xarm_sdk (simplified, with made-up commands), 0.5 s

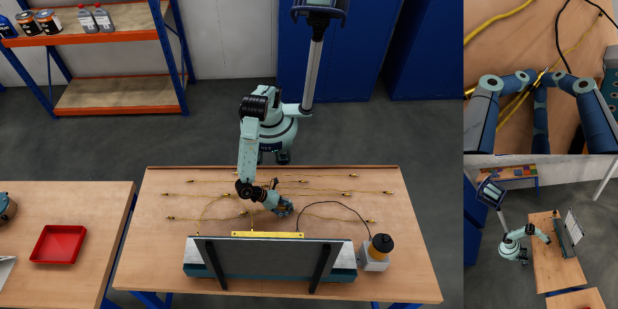R 496 86 23, 3 79 -61, 88 27 40, 8, tips 0 -14 146, 6 5 143, -12 7 146. Base. Camera 1204 -17 1310, -62 -11 -78, -6 99 -10
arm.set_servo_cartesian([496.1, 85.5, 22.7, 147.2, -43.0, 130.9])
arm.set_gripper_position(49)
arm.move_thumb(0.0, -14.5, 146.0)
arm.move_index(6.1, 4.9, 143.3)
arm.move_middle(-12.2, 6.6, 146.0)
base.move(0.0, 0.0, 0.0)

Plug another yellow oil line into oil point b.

arm.set_servo_cartesian([461.2, 50.6, 34.8, 143.5, -45.7, 126.8])
arm.set_gripper_position(34)
arm.move_thumb(0.0, -11.1, 144.6)
arm.move_index(8.1, 4.6, 144.5)
arm.move_middle(-10.6, 3.2, 144.9)
base.move(0.1, 0.0, 0.0)
